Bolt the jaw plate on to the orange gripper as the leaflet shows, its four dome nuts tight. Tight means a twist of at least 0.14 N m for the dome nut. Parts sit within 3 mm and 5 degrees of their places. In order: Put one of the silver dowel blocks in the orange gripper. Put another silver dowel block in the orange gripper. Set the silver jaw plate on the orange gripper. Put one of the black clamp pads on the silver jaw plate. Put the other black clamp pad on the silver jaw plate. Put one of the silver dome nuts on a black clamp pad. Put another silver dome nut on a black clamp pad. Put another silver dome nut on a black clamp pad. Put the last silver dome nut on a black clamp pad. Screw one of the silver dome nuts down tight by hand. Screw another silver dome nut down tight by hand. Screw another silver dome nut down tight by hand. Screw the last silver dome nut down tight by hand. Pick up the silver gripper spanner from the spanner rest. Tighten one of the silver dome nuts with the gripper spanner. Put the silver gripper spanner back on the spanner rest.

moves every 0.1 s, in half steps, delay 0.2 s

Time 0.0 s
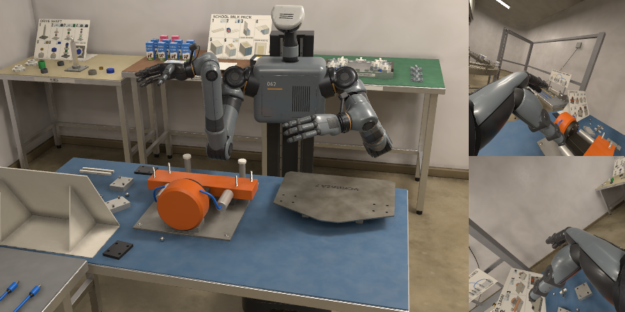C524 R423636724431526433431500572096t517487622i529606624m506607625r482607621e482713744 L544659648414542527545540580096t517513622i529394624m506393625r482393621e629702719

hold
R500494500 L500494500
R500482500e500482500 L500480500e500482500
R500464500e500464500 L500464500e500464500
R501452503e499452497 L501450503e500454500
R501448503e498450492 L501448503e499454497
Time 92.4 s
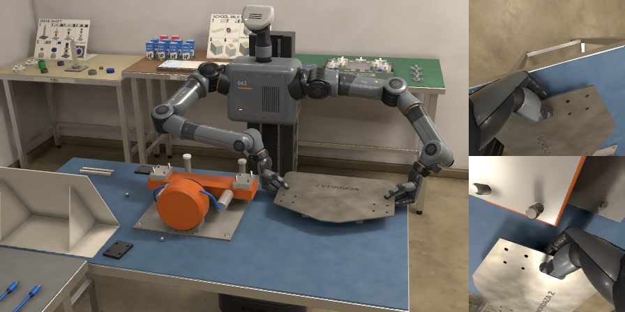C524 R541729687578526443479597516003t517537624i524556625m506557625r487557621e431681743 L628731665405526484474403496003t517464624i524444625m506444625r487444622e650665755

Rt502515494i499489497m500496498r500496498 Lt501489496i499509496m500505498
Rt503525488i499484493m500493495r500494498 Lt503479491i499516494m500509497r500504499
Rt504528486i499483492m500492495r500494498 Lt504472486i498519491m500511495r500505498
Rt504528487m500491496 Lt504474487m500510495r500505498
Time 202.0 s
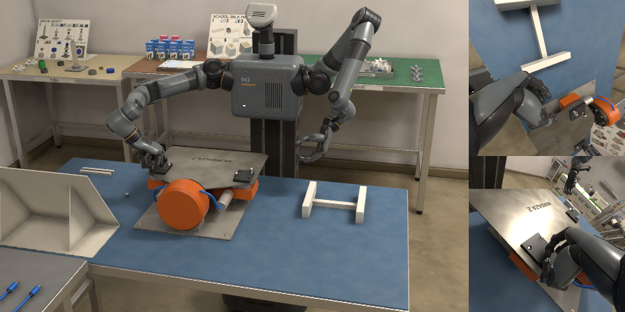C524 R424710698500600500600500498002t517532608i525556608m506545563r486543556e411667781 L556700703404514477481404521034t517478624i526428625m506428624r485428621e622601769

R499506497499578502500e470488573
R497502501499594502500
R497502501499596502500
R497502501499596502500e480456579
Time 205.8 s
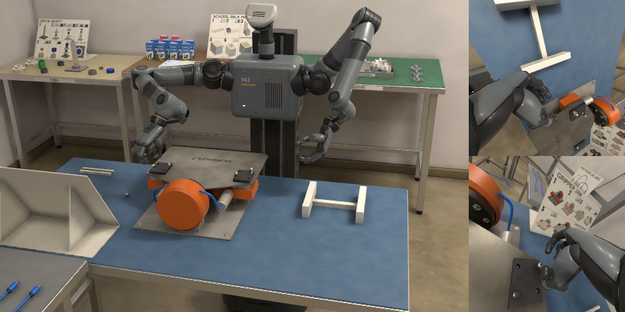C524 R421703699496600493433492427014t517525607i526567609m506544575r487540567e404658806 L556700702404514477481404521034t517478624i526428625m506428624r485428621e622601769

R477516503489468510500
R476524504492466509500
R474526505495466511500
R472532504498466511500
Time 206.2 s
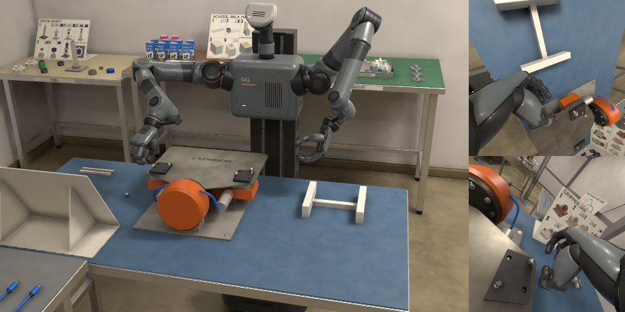C524 R415706699490598483453480414014t517525607i526567609m506544575r487540567e404653816 L556700703404514477481404521034t517478624i526428625m506428624r485428621e622601769

R472536504502466508500
R473538502505466508500
R473536502505466508500
R473536502508466507500
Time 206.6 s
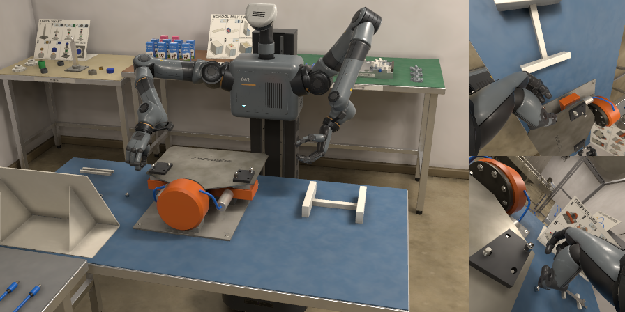C524 R410712700488597479479477405014t517525607i526567609m506544575r487540567e404651820 L556700703404514477481404521034t517478624i526428625m506428624r485428621e622601769

R471534501510466503500
R471532501513466501500
R471530501516468500500
R474532501517468499500
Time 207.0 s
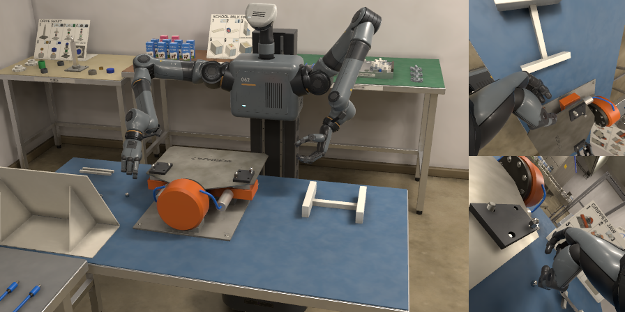C524 R404720700488597481504481402014t517525607i526567609m506544575r487540567e404651819 L556700703404514477481404521034t517478624i526428625m506428624r485428621e622601769

R476532502516466496500
R478530501516466493500
R479528499517468492500
R482526499514472492500
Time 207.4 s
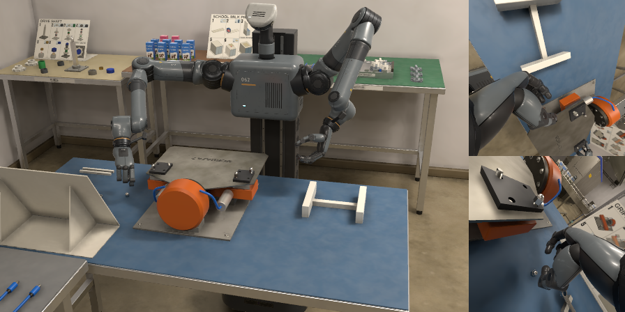C524 R397727701492599490527492404014t517525607i526567609m506544575r487540567e404653812 L556700703404514477481404521034t517478624i526428625m506428624r485428621e622601769

R487522499511478493500
R493520500508486495500
R499514502
R501508503500498500500
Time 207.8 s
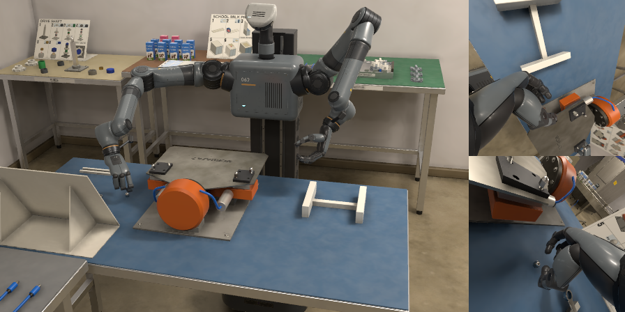C524 R394733701499600498546499411014t517525607i526567609m506544575r487540567e404660803 L556700702404514477481404521034t517478624i526428625m506428624r485428621e622601769

hold
hold
hold
hold
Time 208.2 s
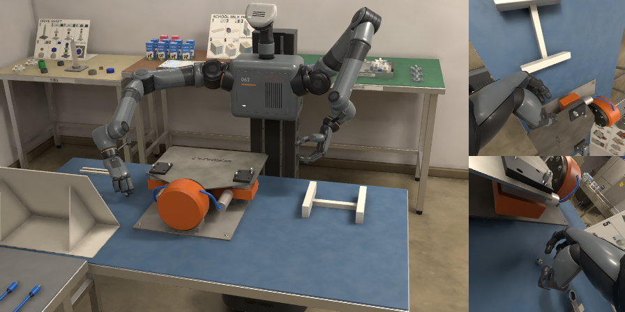C524 R394735701500600499548500413014t517525607i526567609m506544575r487540567e404662802 L556700703404514477481404521034t517478624i526428625m506428624r485428621e622601769

R504508500e500494496
R507516500e500500496
R507524500e501508498
R505528503e501512498
R503522502
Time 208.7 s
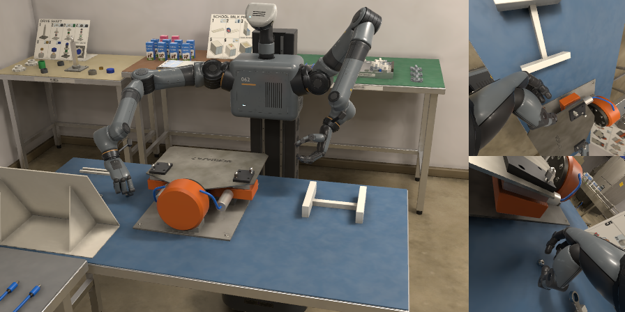C524 R395737701500600499548500412014t517525607i526567609m506544575r487540567e404661801 L556701703404514477481404521034t517478624i526428625m506428624r485428621e623601769

R502516501
hold
hold
Rt500501500
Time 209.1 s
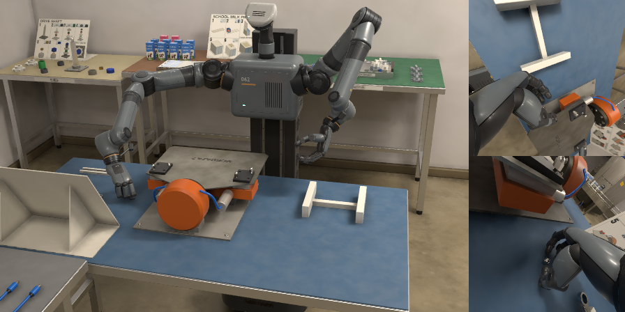C524 R395741701500600499548499412014t517525607i526567608m506544575r487540567e404663801 L556700703404514477481404521034t517478624i526428625m506428624r485428621e623601769

Ri500501501
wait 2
Rt500505500i499496501
hold
Ri499495500
Ri499495500
Rt500501500i499495500
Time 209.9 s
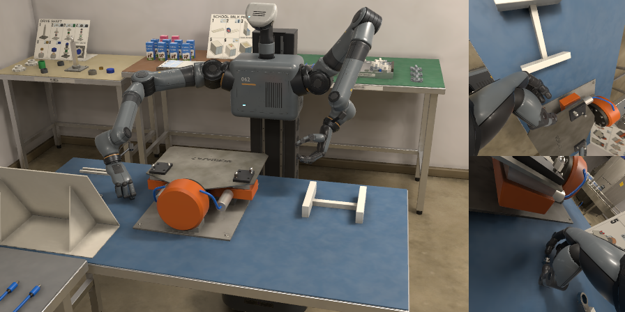C524 R395741701500600499548499412008t517529607i526564609m506544575r487540567e404663801 L556700703404514477481404521034t517478624i526428625m506428624r485428621e623601769

Rt500501500i500496500
Rt500502500
Rt500500499i500499499
Rt501502499i500497499m500500497r500500498
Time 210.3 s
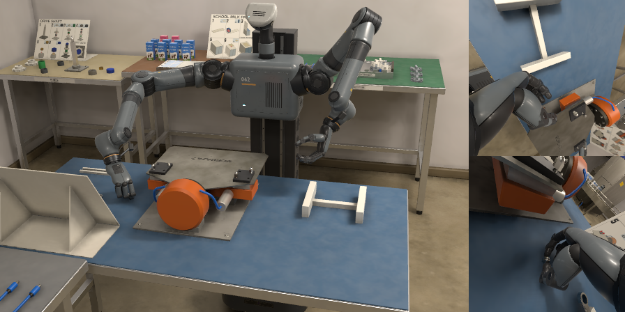C524 R395741701500600499548499412004t517531607i525559609m506544575r487540567e404663801 L556700703404514477481404521034t517478624i526428625m506428624r485428621e623601769

Rt501504498i500495498r500500497
Rm500500497
Rt501505498i500495498m500500497r500500497
Rm500500497r500500497
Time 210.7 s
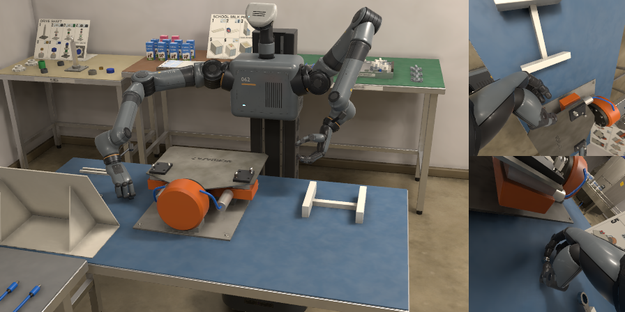C524 R395741701500600499548499412002t518532607i525557608m506544573r487540565e404663801 L556700703404514477481404521034t517478624i526428625m506428624r485428621e623601769

Rm500500497r500500497
Rt501505499m500500497r500500497
R500498500m500500497
R500490500m500500497r500501497
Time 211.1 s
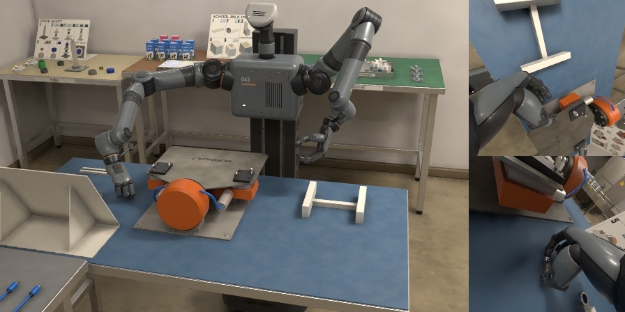C524 R395741701500600499548500412002t517532607i525557608m506544569r487540561e404663801 L556700703404514477481404521034t517478624i526428625m506428624r485428621e623601769

R500480500498498503500t500505499m500500497
R502468501491494506500t500503499i500497499m500501498
R503456502485488510500t500502500i500498500m500501500r500501500
R502448504479484515500m500500502r500500501
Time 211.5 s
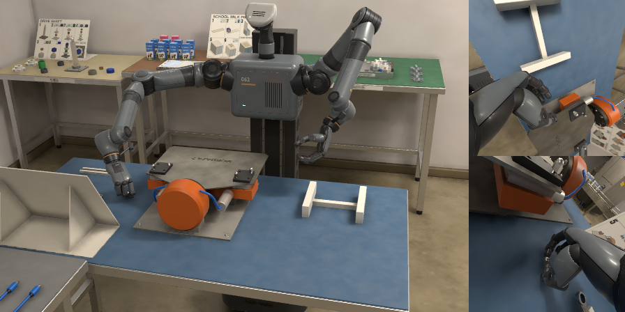C524 R395739701499600499549500413001t517532607i525557608m506544565r487541558e404662802 L556700702404514477481404521034t517478624i526428625m506428624r485428621e623601769

R502444504477482519500t501502499r500500502
R505440503477478519500t501503499i500496499
R505436503480476521500
R503430502483476520500
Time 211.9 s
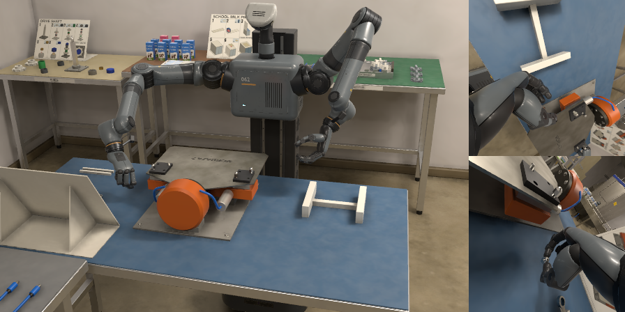C524 R395728701489598485558494419002t517532608i525557609m506544566r487542559e404656809 L556700703404514477481404521034t517478624i526428625m506428624r485428621e623601769

R504420500486472519500
R509416501492470516500
R524422503499468513500i500497498m500500501
R544438505505466510500t501504498i500496497
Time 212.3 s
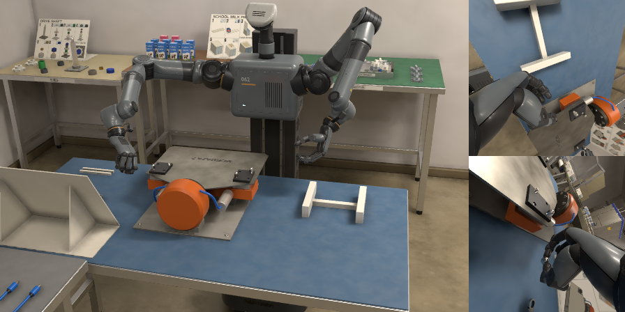C524 R396713701478592469573495432002t517532608i525557609m506544566r487542559e404649815 L556700703404514477481404521034t517478624i526428625m506428624r485428621e623601769

R566460507508464507500t501505498m500500499r500500499e502488489
R586480508510464503500t502506498i500495498m500500498r500501498
R593492509513466501500t502505498i500496498m500500497
R591498508518468497500
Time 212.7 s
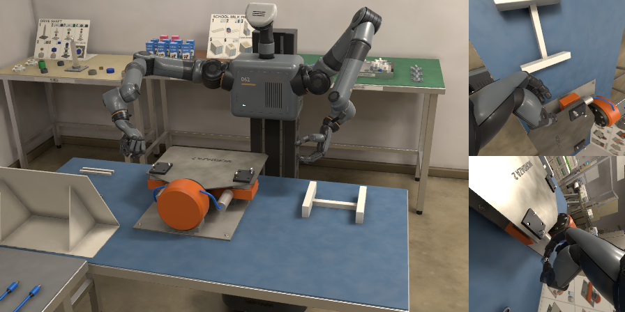C524 R405700703478591465588503452001t517532608i525556609m506544567r487542559e405646815 L556700703404514477481404521034t517478624i526428625m506428624r485428621e623601769

R580500507523472493500t501505498
R570502505527474491500i500495498
R560504501530476490500t501506497i499494497m500501500r500500499
R553508502530478490500t502507497
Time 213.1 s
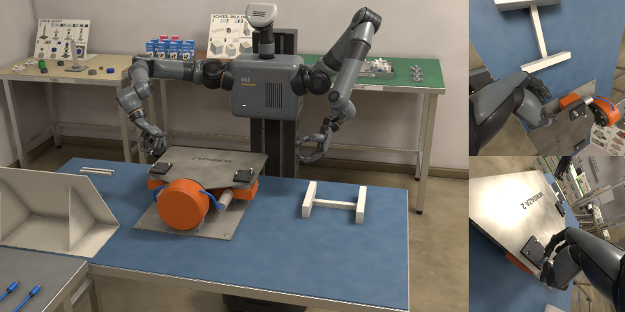C524 R424699704487595472597506475001t517532608i525556609m506544564r486543558e404648809 L556700703404514477481404521034t517478624i526428625m506428624r485428621e622601769

R541514502529480492500t502505498i500496498
R526524499526484492500t502503499i500497499m500500501r500500501
R511528497518488494500t501503499m500499502r500499502e512512458
R503526499509494496500m500499502e505510477
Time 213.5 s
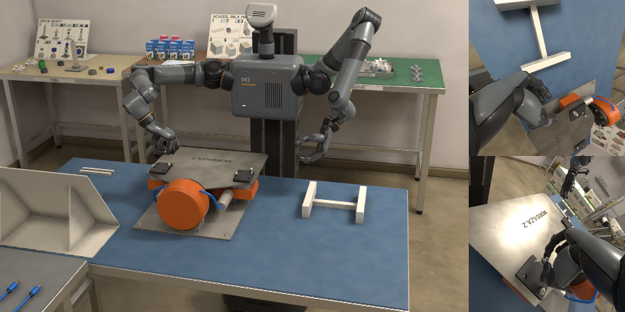C524 R436701706497600491600503492002t517532607i525556609m506545564r486543557e405654795 L556700702404514477481404521034t517478624i526428625m506428624r485428621e622601769

R499516502i500497498m500499502r500499502e501506494
hold
hold
hold
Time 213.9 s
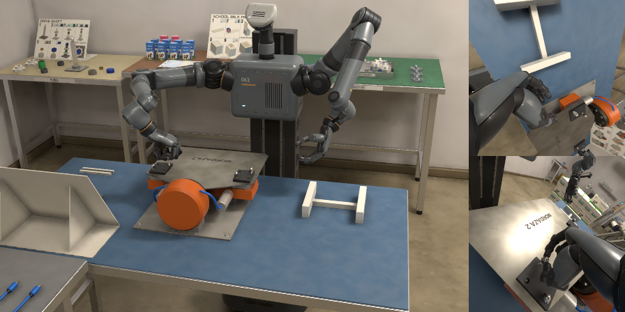C524 R438706705500600500600500498001t517532608i525556609m506544566r487542559e407657790 L556700702404514477481404521034t517478624i526428625m506428624r485428621e622601769

hold
hold
R501504498
R504510498
R504512498
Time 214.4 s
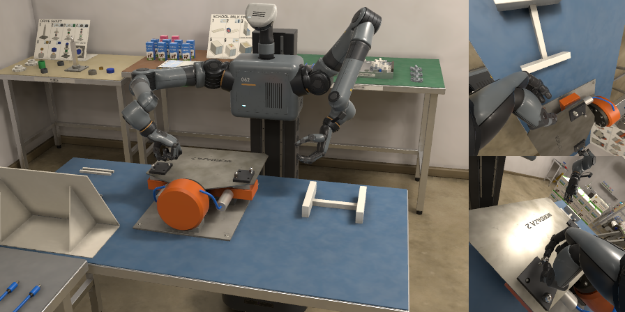C524 R437706705500600500600500498001t517532608i525556609m506544567r487541560e407657790 L556700702404514477481404521034t517478624i526428625m506428624r485428621e622601769

R501510498
R499508497
R499506497
R503502499
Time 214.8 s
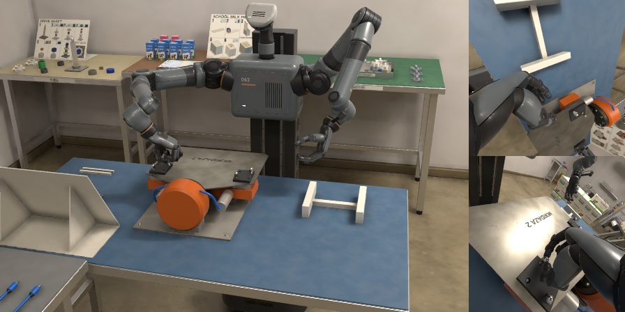C524 R438709705500600500600500498001t517532608i525556609m506544567r487541560e407658789 L556700702404514477481404521034t517478624i526428625m506428624r485428621e622601769

hold
R503500502
R500502504
R498502503
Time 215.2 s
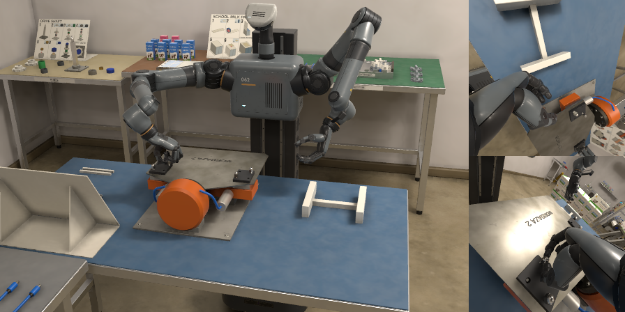C524 R438709705500600500600500498001t517532608i525556609m506544567r487541560e407658789 L556700702404514477481404521034t517478624i526428625m506428624r485428621e622601769

R496502502
R498502499
Rm500500501
R500502500
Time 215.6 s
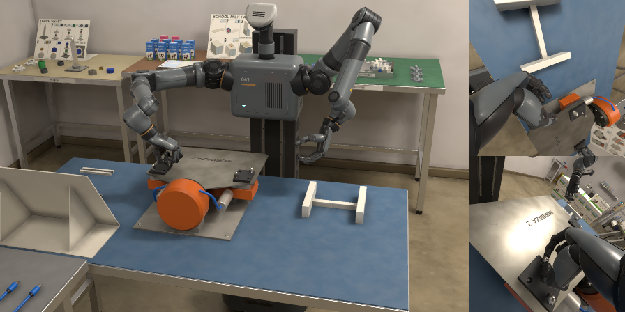C524 R438710705500600500600500498001t516532608i525556609m506544567r487541560e407658789 L556700702404514477481404521034t517478624i526428625m506428624r485428621e622601769

R500506500
R502506501
hold
Rt502504499i500497499m500500499
